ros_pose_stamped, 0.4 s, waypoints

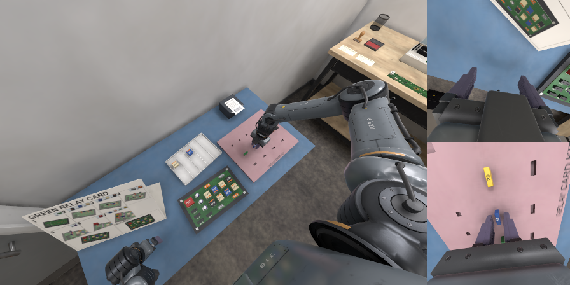R 362 -474 902, 0 0 -100, -100 -2 0, 23. L 276 250 960, 0 0 -100, 17 -99 0, 94. Base. Camera 209 -38 1739, 34 -27 -90, -61 -79 0
right_pose: {position: {x: 0.3622, y: -0.4739, z: 0.9024}, orientation: {x: -0.715, y: 0.699, z: -0.001, w: 0.000}}
right_gripper: {position: 0.0233}
left_pose: {position: {x: 0.2757, y: 0.2503, z: 0.9603}, orientation: {x: -0.996, y: -0.084, z: 0.000, w: 0.001}}
left_gripper: {position: 0.0940}
base: {forward: 0.0000, left: 0.0000, turn_left: 0.000}

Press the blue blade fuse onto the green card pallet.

right_pose: {position: {x: 0.3641, y: -0.4735, z: 0.8881}, orientation: {x: -0.715, y: 0.699, z: -0.001, w: 0.000}}
left_pose: {position: {x: 0.2757, y: 0.2505, z: 0.9601}, orientation: {x: -0.996, y: -0.084, z: 0.000, w: 0.001}}
base: {forward: -0.0001, left: 0.0001, turn_left: 0.000}
